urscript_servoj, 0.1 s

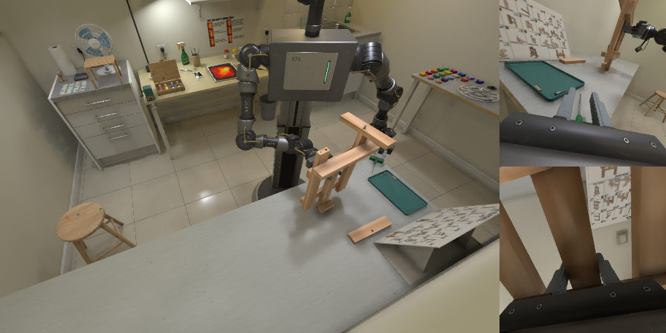R joints 27 8 -89 101 53 -23 13, 481 116 251, 83 56 1, -56 83 0, 48. L joints -37 43 -40 56 74 61 -103, 158 476 55, 88 -46 -9, -47 -89 0, 28. Torso joints 886. Base. Camera 1135 -186 975, -69 -6 -73, -7 100 -2
servoj([0.4687, 0.1328, -1.5524, 1.7576, 0.9250, -0.4081, 0.2305]) # right
rq_move(145) # right
servoj([-0.6386, 0.7567, -0.6962, 0.9776, 1.2925, 1.0615, -1.7978]) # left
rq_move(189) # left
set_torso([0.886])
set_base([0.000, 0.000, 0.0000])

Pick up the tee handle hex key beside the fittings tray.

servoj([0.4656, 0.1333, -1.5539, 1.7492, 0.9229, -0.4086, 0.2346]) # right
rq_move(167) # right
servoj([-0.6318, 0.7424, -0.6763, 0.9575, 1.2718, 1.0807, -1.8017]) # left
set_base([0.000, 0.000, -0.0005])
